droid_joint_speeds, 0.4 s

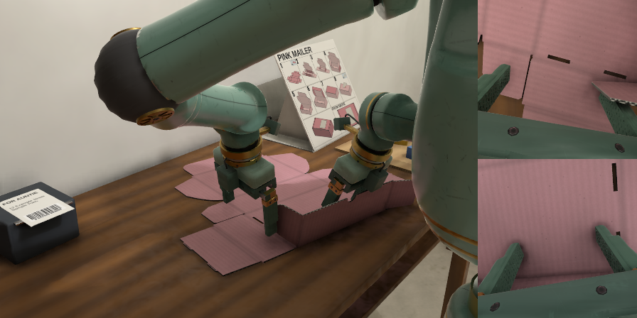R joints 2 3 -44 107 19 -107 77, 333 -37 17, 36 0 -93, -1 -100 0, 89. L joints 62 39 -96 100 76 -66 -8, 412 130 34, 10 -22 -97, -99 7 -12, 110. Torso joints 389. Base. Camera -165 675 463, 69 -62 -38, -67 -74 0

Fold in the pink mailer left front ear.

[0.00, 0.00, 0.00, 0.00, 0.00, 0.00, 0.00, 0.19, 0.01, -0.03, 0.01, -0.04, 0.09, 0.01, -0.07, 0.00, 0.000, 0.000, 0.000, 0.000]
